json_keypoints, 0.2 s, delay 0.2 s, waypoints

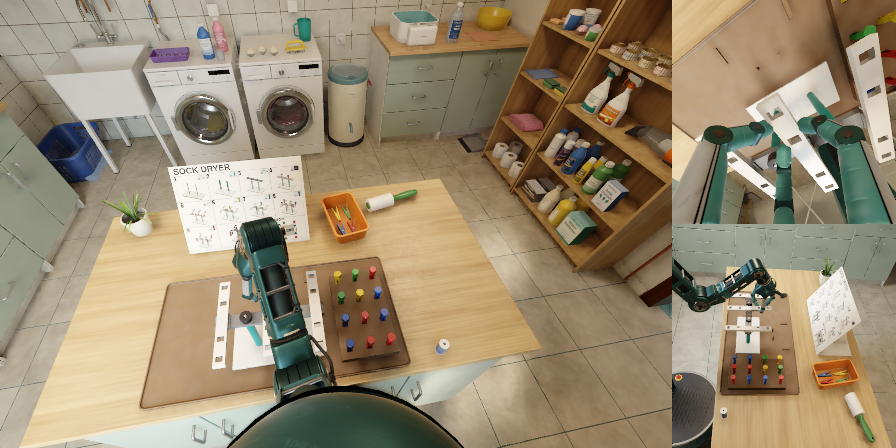R 465 211 1072, -10 -2 -99, -72 -68 9, 31, tips 0 -22 151, 24 14 153, -19 11 150. Base. Head 5 49. Camera 108 7 1735, 66 5 -75, 8 -100 0
{"arm": {"points": [477.1, 213.8, 1191.0, 483.7, 228.7, 1069.5, 447.0, 194.1, 1073.8], "thumb": [0.0, -22.1, 150.9], "index": [23.6, 13.6, 152.7], "middle": [-18.6, 10.7, 150.2]}, "base": [0.0, 0.0, 0.000], "head": [0.080, 0.853]}

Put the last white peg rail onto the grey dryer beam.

{"arm": {"points": [489.8, 228.5, 1180.3, 480.7, 224.2, 1059.4, 454.4, 200.1, 1067.7], "thumb": [0.0, -19.9, 149.8], "index": [13.2, 7.4, 148.5], "middle": [-15.0, 8.5, 148.5]}, "base": [0.0, 0.0, -0.001]}
